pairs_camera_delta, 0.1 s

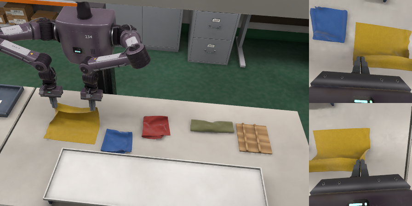R -560 14 1623, -2 80 60, -100 -5 4, 3. L -346 31 1618, -8 79 60, -99 -10 1, 3. Base. Camera 2130, 3 -69 -72

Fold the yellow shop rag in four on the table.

R: position x=-5 y=+16 z=-5 rotation rx=-1.1 ry=-5.0 rz=-2.2 grip=+1 | L: position x=-6 y=+15 z=-5 rotation rx=-0.9 ry=-0.1 rz=+0.0 grip=+3 | base forward=+0 left=+0 turn_left=+0.0
